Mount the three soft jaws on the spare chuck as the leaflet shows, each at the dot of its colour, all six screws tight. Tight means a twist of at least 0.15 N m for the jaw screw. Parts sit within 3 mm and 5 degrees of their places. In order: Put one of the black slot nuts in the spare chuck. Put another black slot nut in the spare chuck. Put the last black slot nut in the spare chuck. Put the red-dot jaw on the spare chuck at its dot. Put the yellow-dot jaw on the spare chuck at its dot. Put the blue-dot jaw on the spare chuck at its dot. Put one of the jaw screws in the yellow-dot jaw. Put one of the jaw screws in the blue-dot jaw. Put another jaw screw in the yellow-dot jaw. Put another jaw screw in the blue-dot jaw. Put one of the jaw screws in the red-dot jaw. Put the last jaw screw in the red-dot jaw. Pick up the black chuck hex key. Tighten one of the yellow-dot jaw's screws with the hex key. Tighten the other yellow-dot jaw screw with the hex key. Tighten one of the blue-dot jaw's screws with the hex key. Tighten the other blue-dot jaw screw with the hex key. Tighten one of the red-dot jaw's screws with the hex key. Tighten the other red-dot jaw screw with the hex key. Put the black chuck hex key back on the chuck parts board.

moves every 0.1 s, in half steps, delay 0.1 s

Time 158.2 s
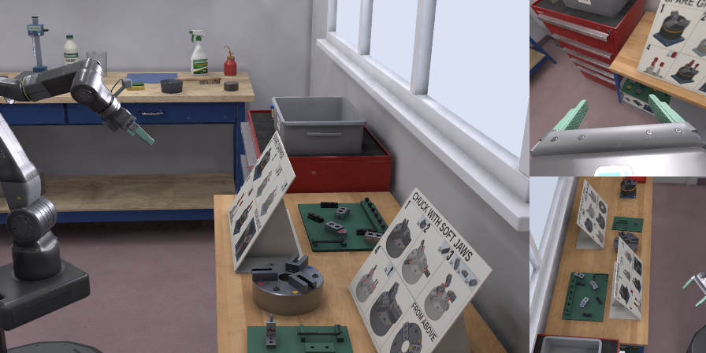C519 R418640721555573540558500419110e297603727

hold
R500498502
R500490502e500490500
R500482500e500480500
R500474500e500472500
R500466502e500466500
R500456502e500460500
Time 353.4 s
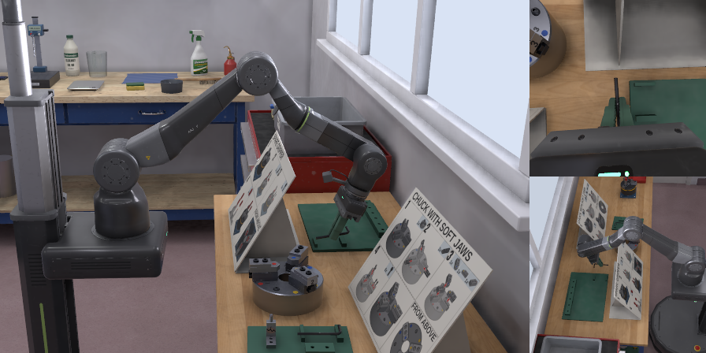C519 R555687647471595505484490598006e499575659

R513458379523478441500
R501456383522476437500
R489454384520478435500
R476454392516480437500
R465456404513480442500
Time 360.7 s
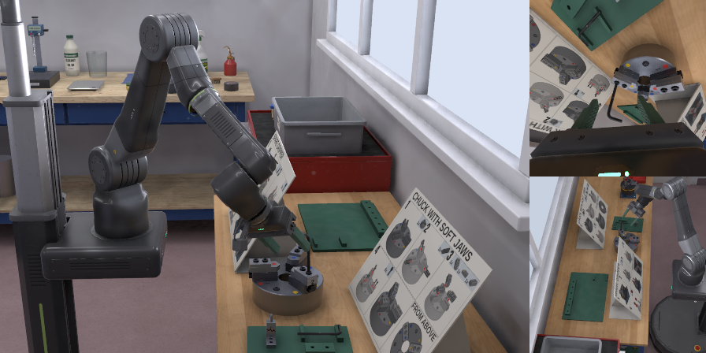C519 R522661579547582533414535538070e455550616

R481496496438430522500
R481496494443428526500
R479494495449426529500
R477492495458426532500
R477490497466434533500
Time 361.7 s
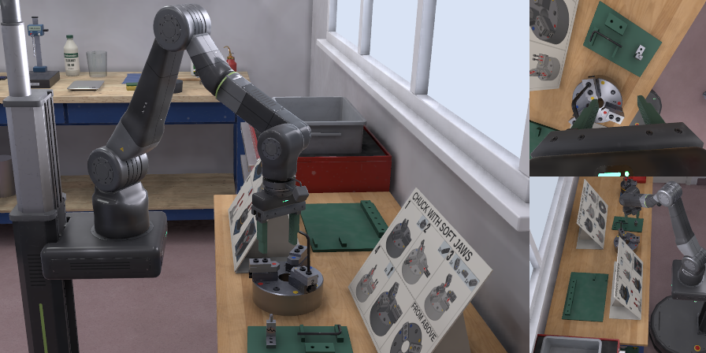C519 R515659576500600500417500444070e460547629

R531502548
R543502549
R546500530
R549500504
R546500484
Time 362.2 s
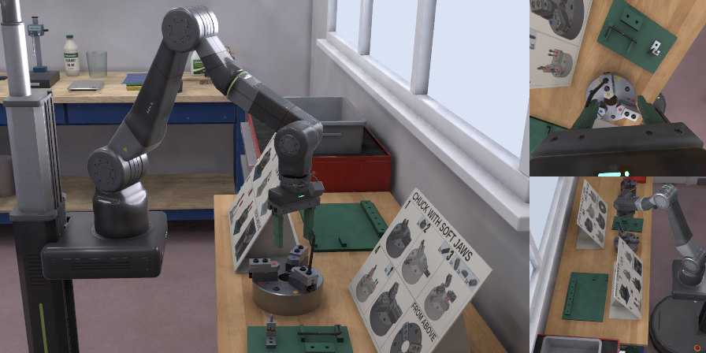C519 R527660584500600499417500444070e466549632

R534500465
R516500452
R489500449
R470498455
R453498476
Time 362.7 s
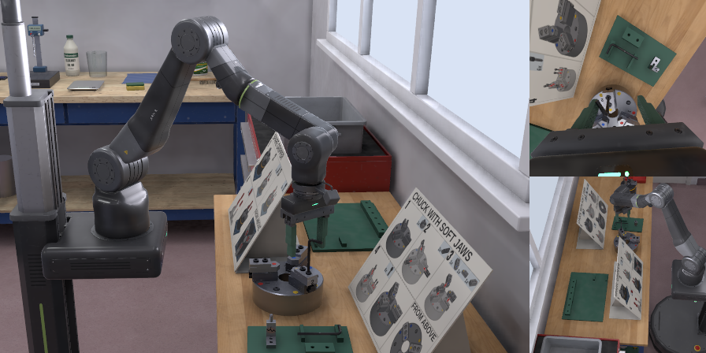C519 R529660572500600500417500444070e469554625

R445500497
R448500519
R460498537
R482498551
R501500554
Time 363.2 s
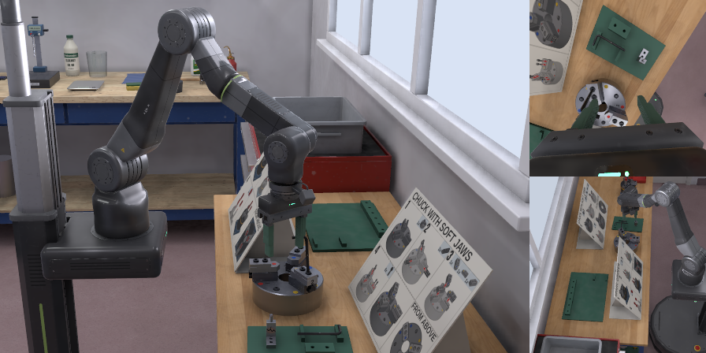C519 R518661578501600500417500444070e462548629

R524500547
R543500533
R550500510
R549500488
R536498465
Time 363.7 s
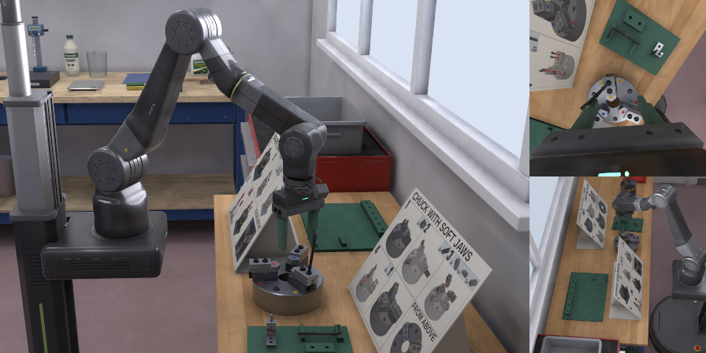C519 R528661584500600500417500444070e466550632

R518498451
R493498448
R474500455
R456500473
R447500493
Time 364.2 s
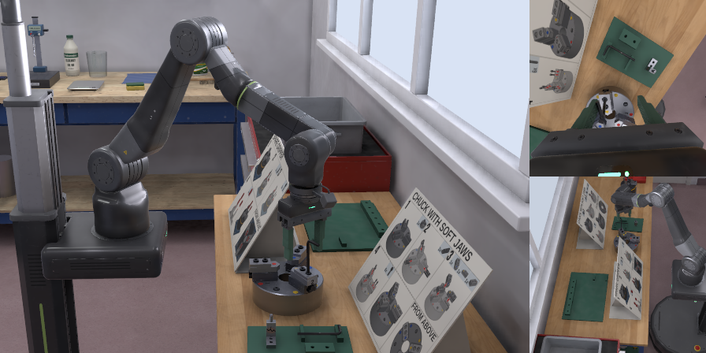C519 R527661571500600500417500444070e468553625

R445498515
R456498536
R478498551
R499500555
R522500548
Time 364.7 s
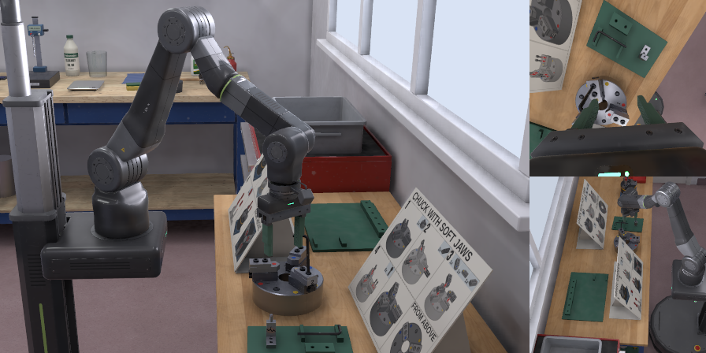C519 R518661579501600500417500444070e462548629

R539500535
R548500512
R549500492
R538500469
R522498455
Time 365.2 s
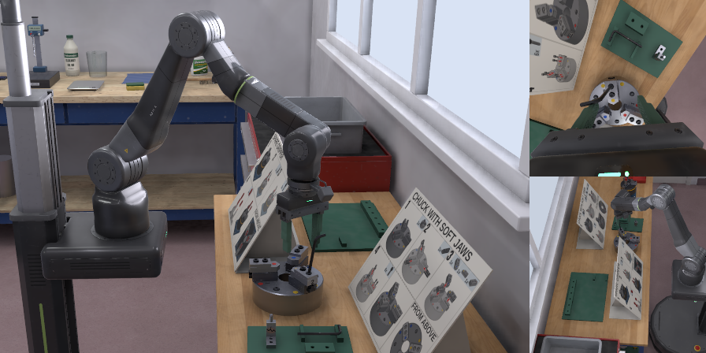C519 R530662581500600500417500444070e469552630

R498498450
R476498453
R458500469
R448500489
R445500513
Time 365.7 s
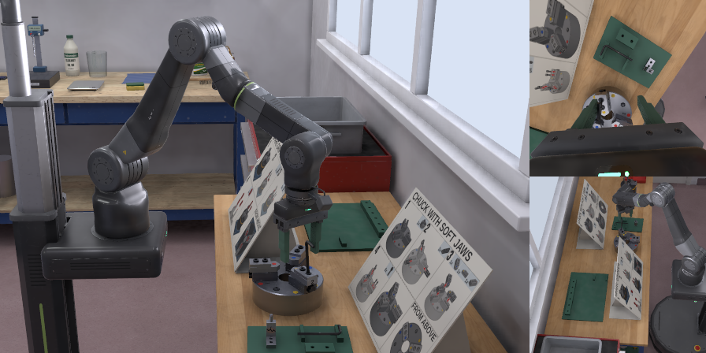C519 R524662571500600500417500444070e467553625

R454498532
R474498548
R495500555
R519500550
R537500538
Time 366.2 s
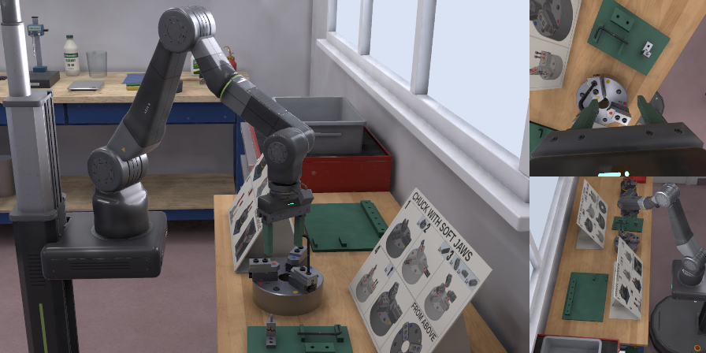C519 R520662582500600499417500444070e463548631

R548500516
R552500495
R541498476
R528498464
R509498461
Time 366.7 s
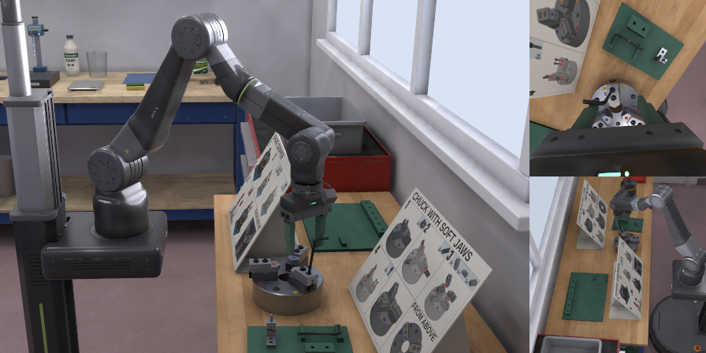C519 R531663580500600500417500444070e471554629

R498498466
R491498477
R492498487
R493498493
R496498499
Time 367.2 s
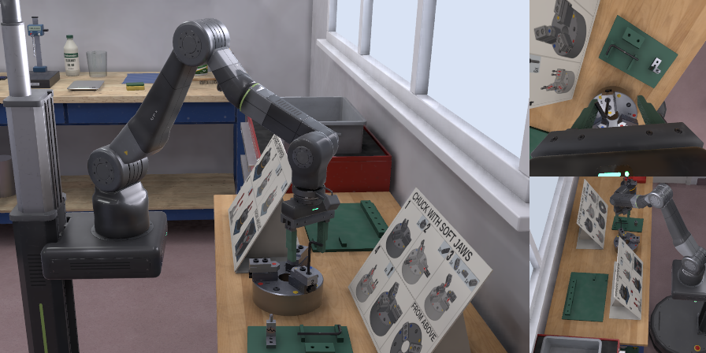C519 R531663573500600500417500444070e471555625

R506498511
R515498524
R515498540
R510496547
R502496534
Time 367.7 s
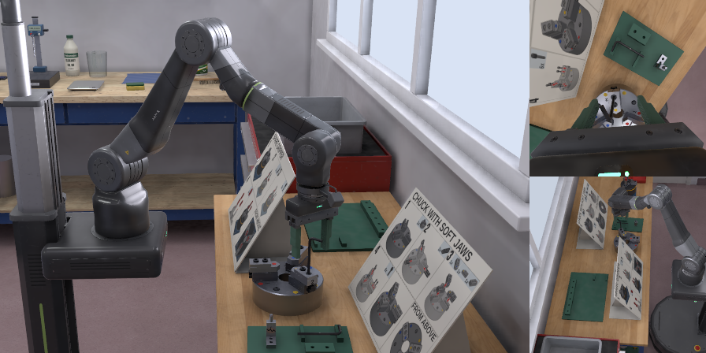C519 R534663579500600500417500444070e472555628

hold
hold
hold
R498498502500500500460
R499498504500500500460
R499498504500500500460
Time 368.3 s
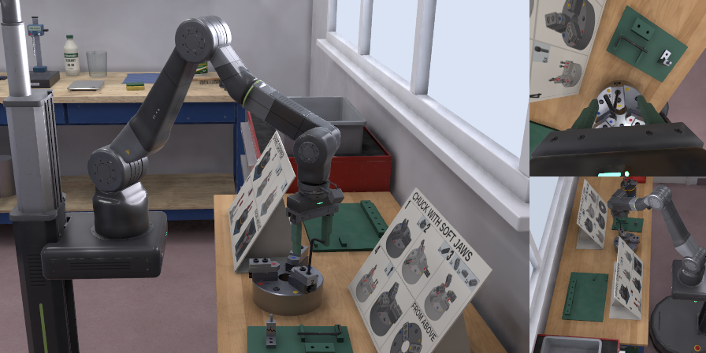C519 R534663582500600500417500444070e472554630

hold
R498498502500500500460
R498498502500500500462
hold
hold
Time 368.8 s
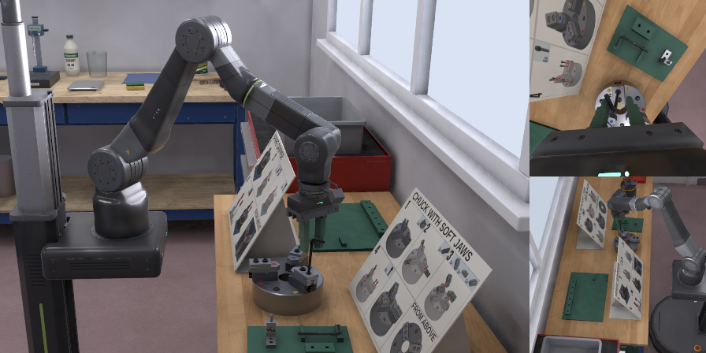C519 R534663582500600500417500444030e472554630

hold
hold
hold
hold
R498498500500506500500
R496498501500544500500
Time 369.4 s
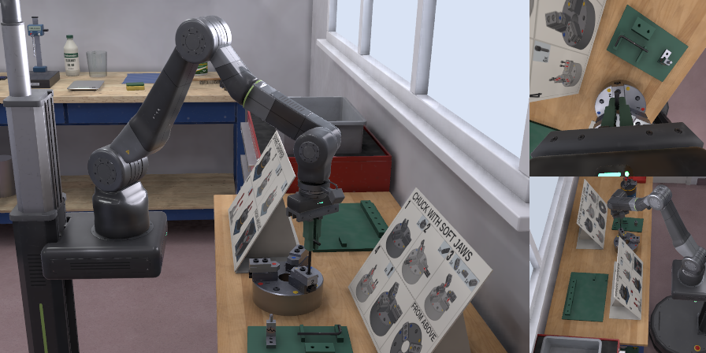C519 R534663582500600500416500446006e472554630

R492498499500584500500
R490498501500602500500
R492498501500606500500
R492498503500606500500
R492498503500606500500
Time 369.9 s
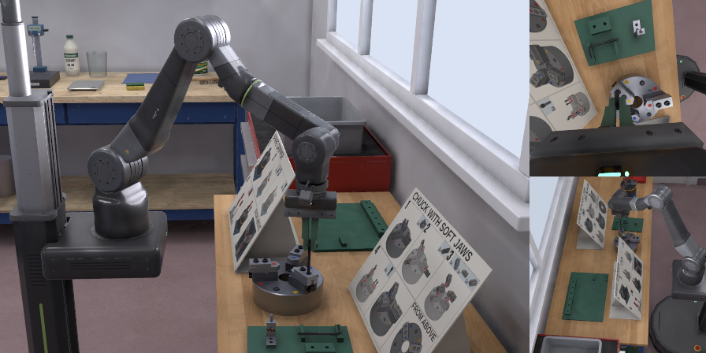C519 R533663582500600500405500532006e471553630

R491498505500606500500
R493498507500606500500
R493498507500606500500
R495498509502606502500
R495498509502606502500
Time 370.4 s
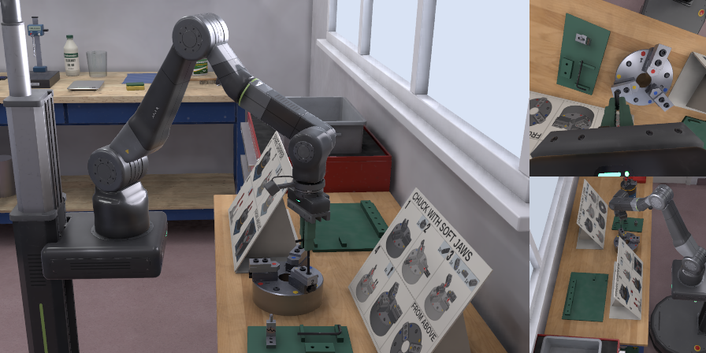C519 R532663583501600500475501597006e470552630

R495498509502606500500
R497498508500608500500
R499498508502604502500
R499498508502584502500
R497498506502562500500
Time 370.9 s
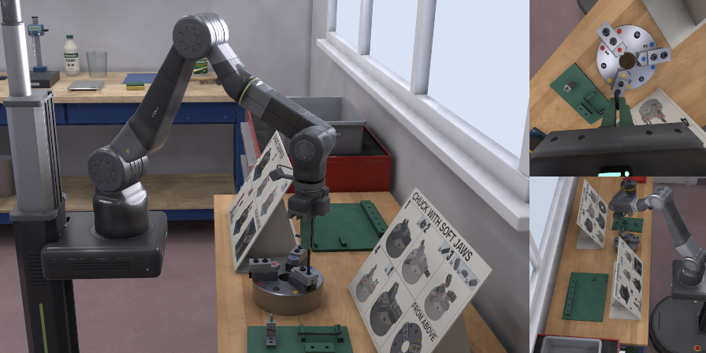C519 R532663584500600499558500581006e470552631

R497498506502544500500
R497498504502530500500
R497498504502516500500
hold
hold
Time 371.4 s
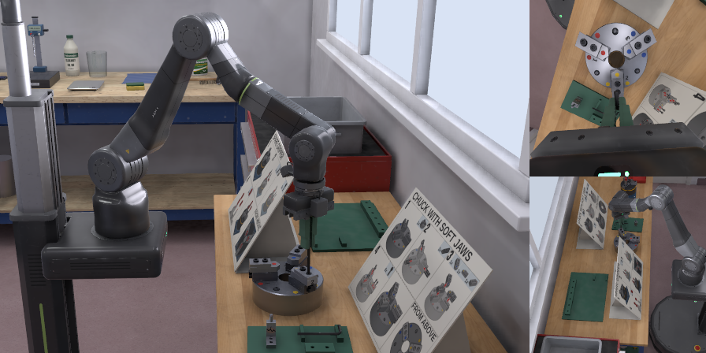C519 R532663585501600499580500560006e470552631

R496498502500500502540
R496498502500500502540
R496498502502500500540
R496498502502500500540
R496498502500498502540
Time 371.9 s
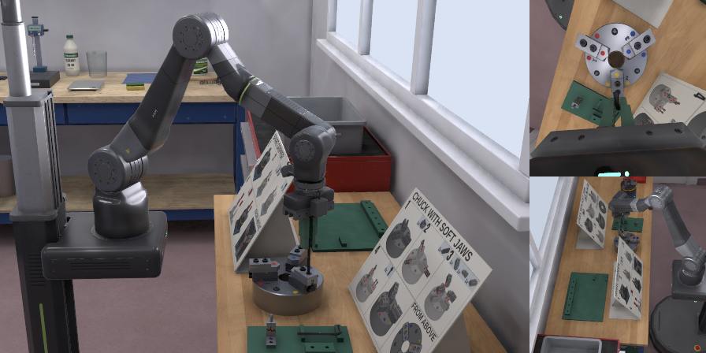C519 R532663585501600500580500559031e470552631

R498498502500498500540
R498498502500500500531
hold
hold
hold
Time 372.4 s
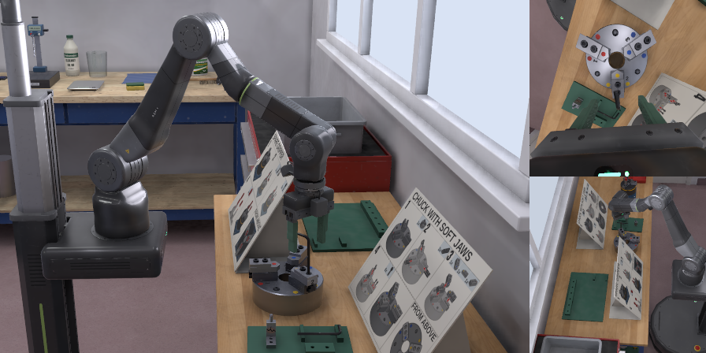C519 R532663585500600500580500560077e470552631

hold
hold
R498498502500492500500
R498498502500456500500
R498498502500418500500
R498498500500400500500
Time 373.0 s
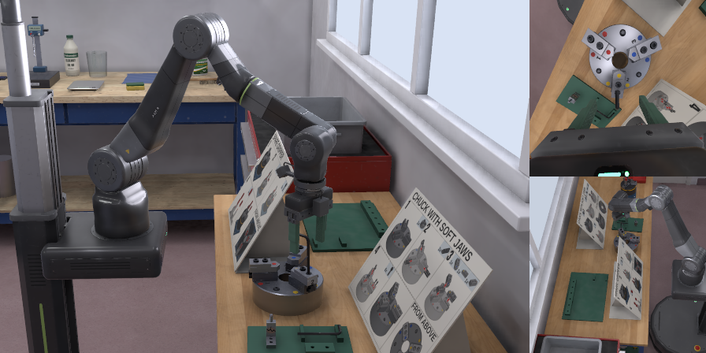C519 R532663585500600500565500576077e470552631

R498498500500396500500
R498498502500396500500
R498498502500396500500
R498498502500394498500
R498498502500394498500
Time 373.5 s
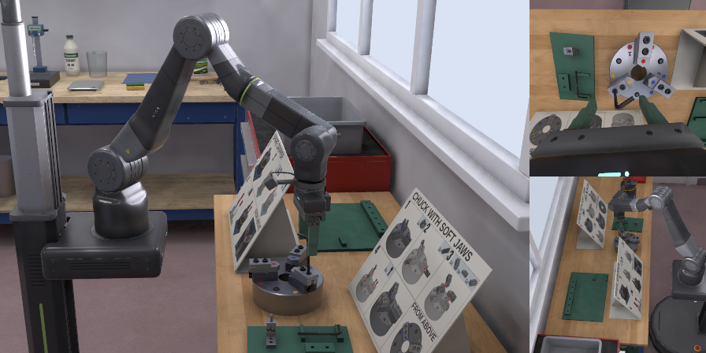C519 R532663585500600500464500593077e470552631

R496498502498396500500
R496498501498396500500
R498498502500396500500
R498498502500396500500
R498498502498396500500
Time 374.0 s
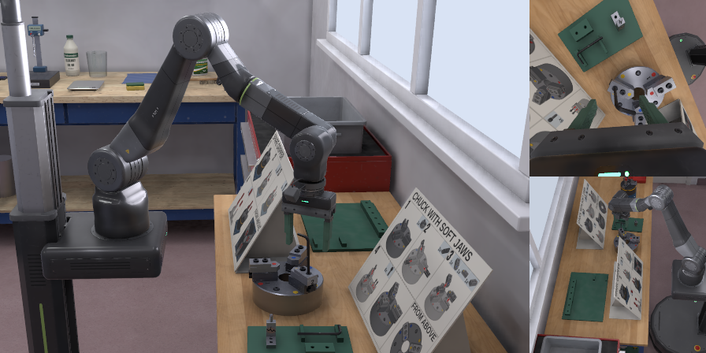C519 R532663585500600500402500522077e470552631

R498498500498396500500
R496498502500396500500
R496498502500402500500
R498498502500438498500
hold
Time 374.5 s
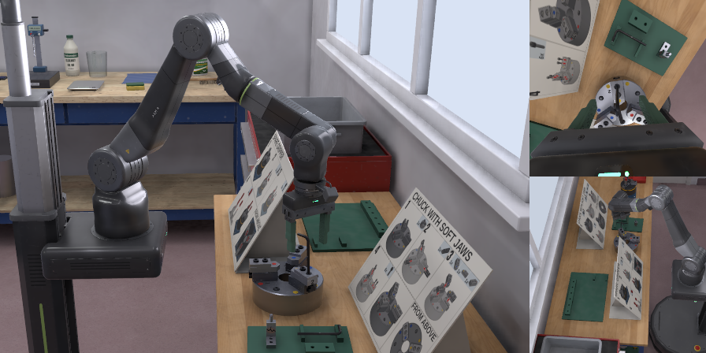C519 R532663585500600500418500443077e470552631

R498498500500498500500
hold
R496498502500500500460
R496498502500500500460
R498498502500500500460
